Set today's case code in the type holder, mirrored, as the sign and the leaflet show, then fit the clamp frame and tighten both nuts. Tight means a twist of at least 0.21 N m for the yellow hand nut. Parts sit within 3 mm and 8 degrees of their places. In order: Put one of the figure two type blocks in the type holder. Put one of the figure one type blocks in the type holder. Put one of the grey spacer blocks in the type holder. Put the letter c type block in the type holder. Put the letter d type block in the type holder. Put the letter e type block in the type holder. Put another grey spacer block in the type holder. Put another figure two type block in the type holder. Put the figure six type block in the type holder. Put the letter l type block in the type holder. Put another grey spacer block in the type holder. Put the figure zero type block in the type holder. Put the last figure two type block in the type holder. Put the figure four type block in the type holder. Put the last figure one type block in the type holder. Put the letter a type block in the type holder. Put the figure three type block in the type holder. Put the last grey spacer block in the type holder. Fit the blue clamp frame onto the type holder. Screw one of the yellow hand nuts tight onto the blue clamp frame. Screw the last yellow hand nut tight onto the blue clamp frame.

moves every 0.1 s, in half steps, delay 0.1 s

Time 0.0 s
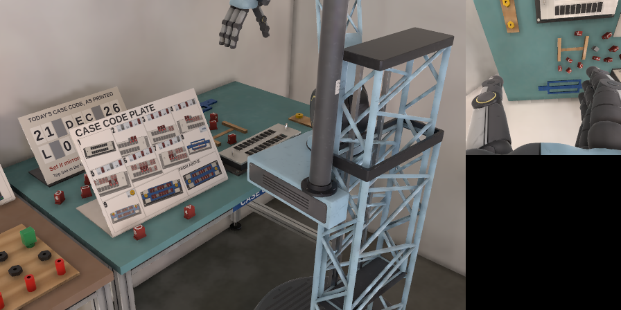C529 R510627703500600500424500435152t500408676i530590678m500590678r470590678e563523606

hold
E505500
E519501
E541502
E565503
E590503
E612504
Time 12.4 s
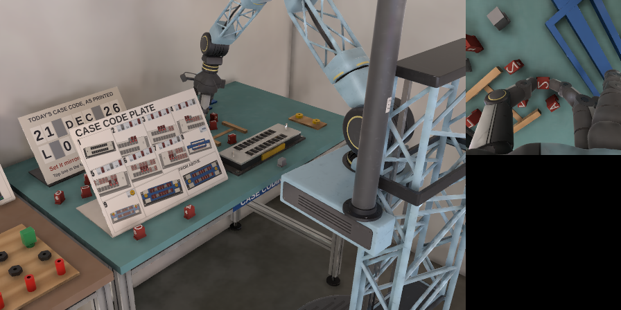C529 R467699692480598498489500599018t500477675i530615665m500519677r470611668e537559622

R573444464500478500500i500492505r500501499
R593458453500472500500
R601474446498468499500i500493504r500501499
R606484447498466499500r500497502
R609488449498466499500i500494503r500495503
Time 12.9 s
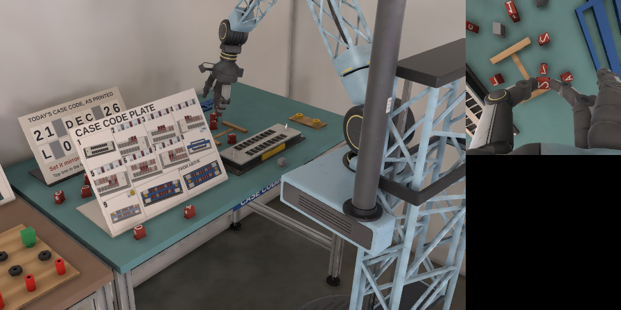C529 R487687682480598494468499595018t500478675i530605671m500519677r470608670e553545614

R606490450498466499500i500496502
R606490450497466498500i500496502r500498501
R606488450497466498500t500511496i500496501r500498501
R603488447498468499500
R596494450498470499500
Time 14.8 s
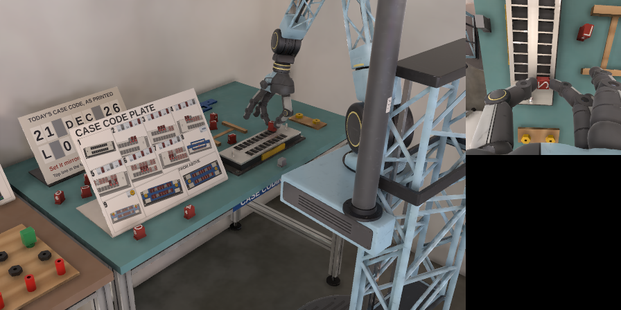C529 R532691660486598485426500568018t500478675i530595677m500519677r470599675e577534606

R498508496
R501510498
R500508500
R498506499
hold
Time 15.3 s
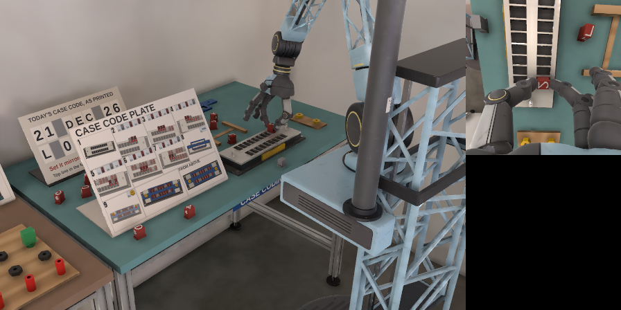C529 R532693659485598485427499568018t500478675i530595677m500519677r470599675e577534607

R500502500
hold
hold
hold
Rt500506498m500490497
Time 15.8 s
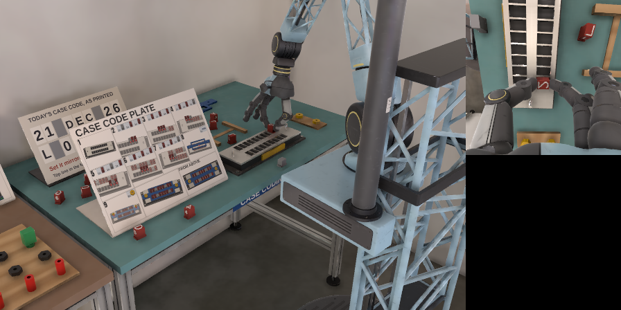C529 R532694659485598485427499568018t500478675i530595677m500519677r470599675e577535608

Rt500501500m500499500
Rt500499500m500501500
hold
Rt500499500m500500499
Rt500499500m500501500
Rt500497500m500503500
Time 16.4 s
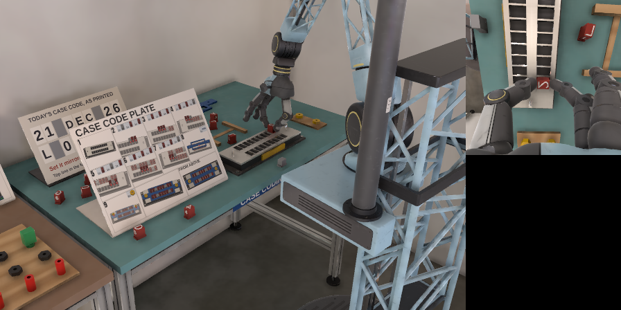C529 R532693659485598485427499568022t500476675i530595677m500521678r470599675e577535608

Rt500496500m500503500
Rt500497500m500502500
Rt500499500i500513493m500502500r500511493
R498490499t500498500i500517491m500503500r500515490
R497470498500502500500i500517490r500516490
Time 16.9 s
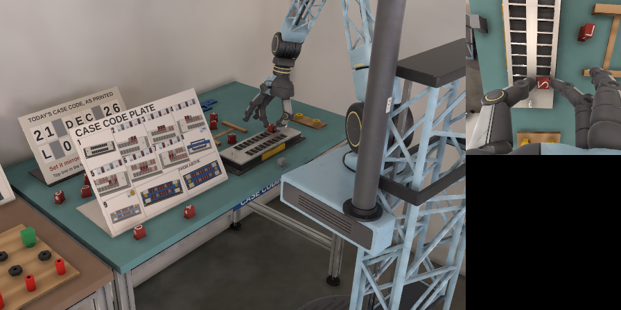C529 R532694659485598485427499568028t500473676i530597676m500524678r470601674e577535608

R479460496500514500500t500498500i500515489r500515489
R448464495500534500500i500511491r500511491
R421480494498550499500i500511491m500501500r500507494
R401500491498562499500i500508494r500505496
R398512491500566500500
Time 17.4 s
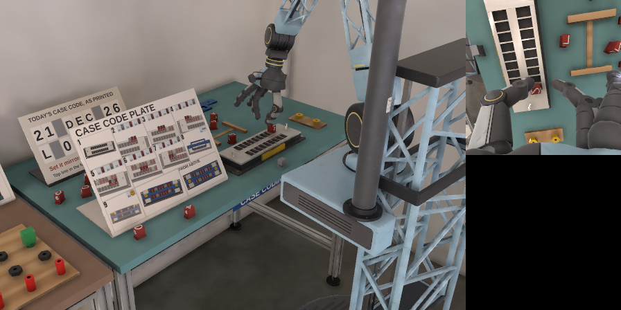C529 R521686658482598488445500583033t500471676i530620661m500527678r470619662e574531600

R406512491502560501500r500503497
R414508492502556501500r500502498
R421508494502552501500
R423508493502548501500
R425508494502548501500
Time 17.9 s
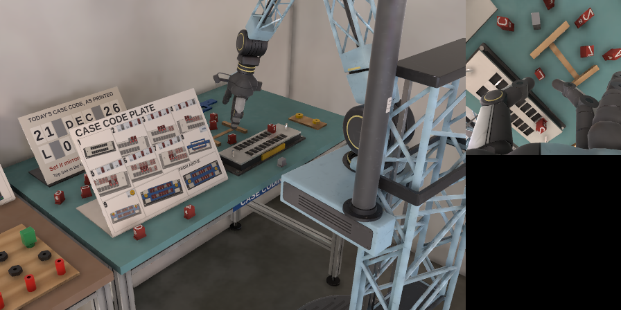C529 R496688657479598499498500600034t500471676i530625657m500528678r470624657e558534597

R425510494502548501500e444514483
R423510493500546500500e449516486
R425508494500546500500e448518485
R425508494502548501500e446518484
R424508492503548499500e443520482
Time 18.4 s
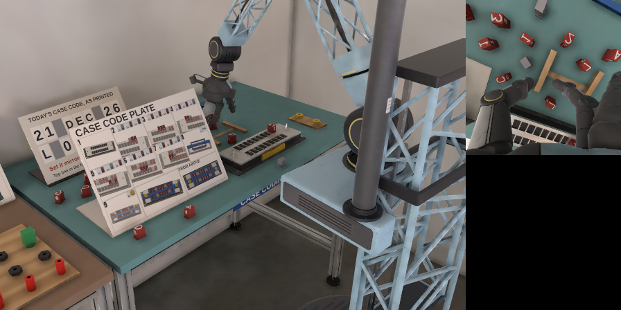C529 R476691655481598508542501591034t500471676i530625657m500528678r470624657e542538592

R425508494500546500500e441524481
R431508496500544500500e438526474
R440506497502538501500
R456504498502526501500
R477502499502516501500
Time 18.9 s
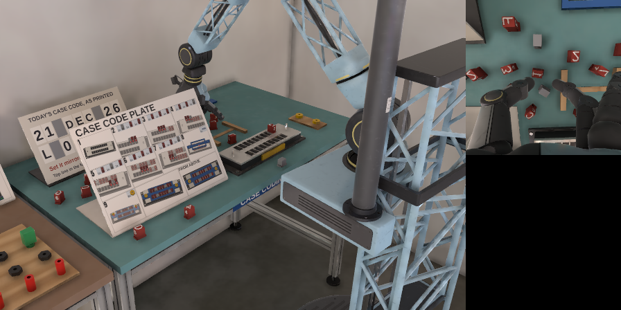C529 R458693654486598515574500568034t500471676i530625657m500528678r470624657e526544587

R492502502
R496500500500502500500
hold
hold
hold
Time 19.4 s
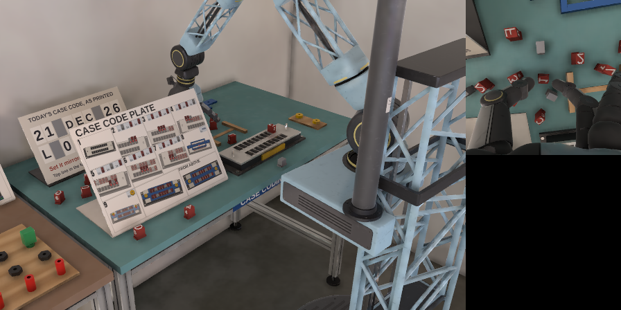C529 R453694654488598516581500559034t500471676i530625657m500528678r470624657e523546584

R500518500
R500536500
R502536501
R502524501
R502512501
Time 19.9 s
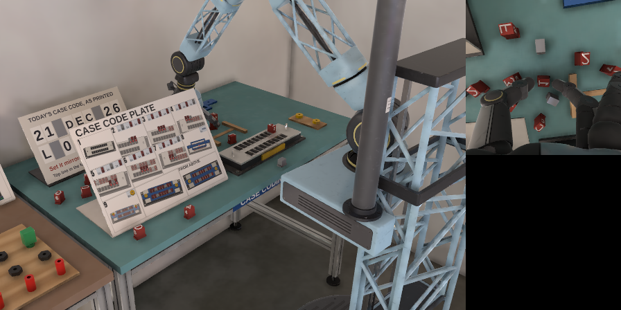C529 R453699654488598516580500559034t500471676i530625657m500528678r470624657e520549586

R500506500t500501500m500499500
R500504500t500504500m500496500
hold
R502502501t500504500m500496500
Rt500504500m500496500
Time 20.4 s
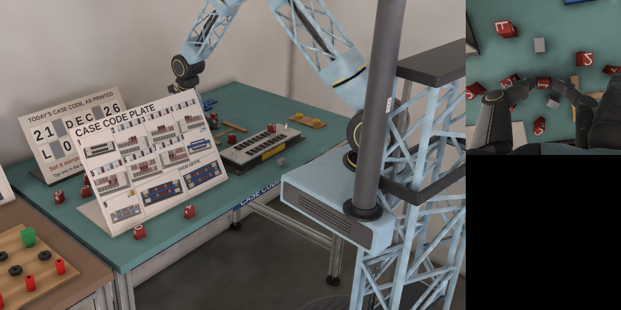C529 R453701654488598516580500559029t500473676i530625657m500525678r470624657e519550587

Rt500504500m500496500
Rt500504500m500496500
Rt500503499m500496498r500499501
Rt500508497i500496503m500487495r500494505
R500496500500498500500t500513495i500492506m500479492r500493506
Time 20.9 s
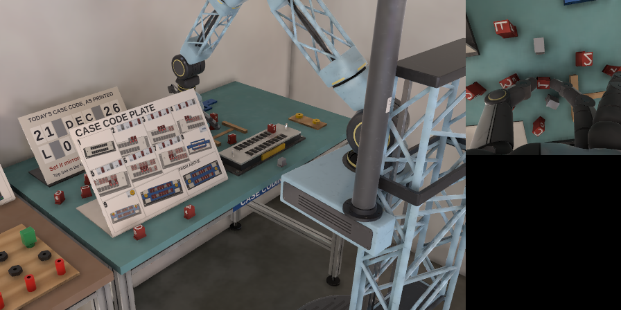C529 R454701654488598516580500559021t500477676i530625657m500521678r470624657e519550587

R503478499t500513495i500492507m500479492r500493506
R512460500500492500500t500514495i500492506m500479492r500492506
R538456501500476500500i500492506r500492506
R563462502500460500500i500491506r500492506
R573468504500452500500t500513495m500480492r500492505e580460523
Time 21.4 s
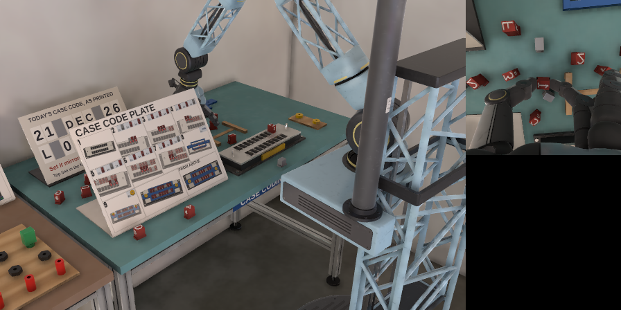C529 R455696654487598516577500564018t500478675i530615665m500519677r470615665e526545587

R573476504500452500500r500492505e569468518
R572486503500452500500e558476514
R572490503498452499500i500505497m500481493r500494503e553482513
R572490503498452499500e557484518
R572490503497454501500t500512496r500495502e563484524
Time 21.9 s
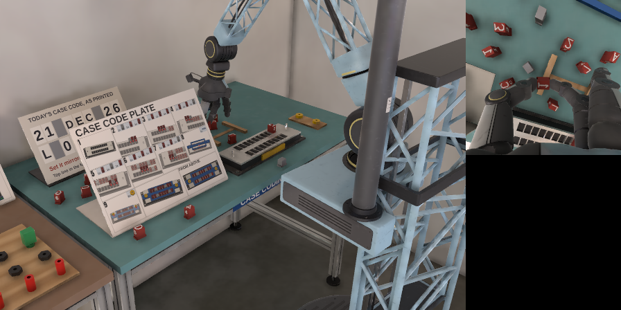C529 R477689655481598509538499593018t500478675i530603673m500520677r470604672e544537591

R573490502498454499500r500495502
R574490503498452499500
R575490501498448499500r500496502
R579490503498448499500
R584486502498444499500
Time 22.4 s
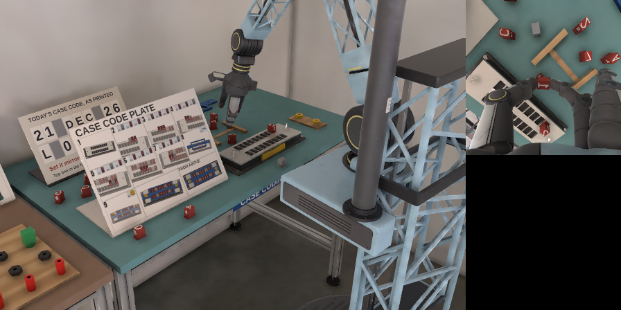C529 R495687655479598500497499600018t500478675i530608670m500520677r470597675e561533597

R590486501498440499500m500482493
R595488504500438500500t500511496
R595492504498436499500
R587500502498440499500
R554524501498462499500
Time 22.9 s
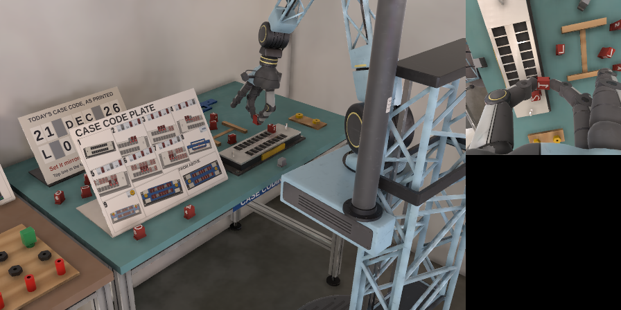C529 R521683655483598488439499579018t500478675i530608670m500520677r470595676e576530598

R519544500498484499500
R500542500
R498524499
R499508497
hold
